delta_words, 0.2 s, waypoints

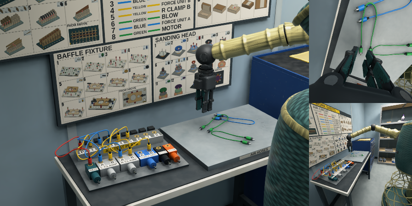R 199 803 1756, -1 100 -2, 60 -1 -80, 25. Base. Camera 931, -1 41 91, 100 2 0

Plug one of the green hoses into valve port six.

R right 6 down 6 away 8 tipnear 1 ccw 8 tipleft 1 B500500500
